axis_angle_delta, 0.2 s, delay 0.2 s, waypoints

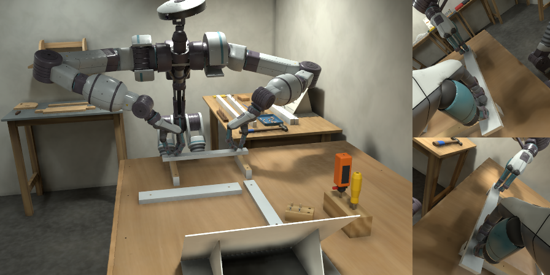R 447 -91 875, 0 -1 -100, 0 100 -1, 8, tips 23 44 154, 29 73 155, 6 72 154. L 449 216 876, 0 0 -100, 0 100 0, 9, tips 22 -44 154, 30 -74 155, 6 -72 155. Base. Camera 2153 -199 1496, -94 15 -31, 16 99 -3

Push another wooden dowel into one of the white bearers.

right position: 0.5 -0.1 3.0; rotation: 0.28 -0.30 -0.91 0.5; gripper: 0.8; thumb: -0.2 0.0 0.0; index: 0.1 0.0 0.0; middle: 0.0 -0.1 0.0
left position: 1.2 0.8 5.0; rotation: -0.96 0.23 0.19 0.4; gripper: 0.9; thumb: -0.1 0.0 0.0; index: -0.1 0.1 -0.1; middle: 0.0 0.0 0.0
base: 0.0 0.0 0.0
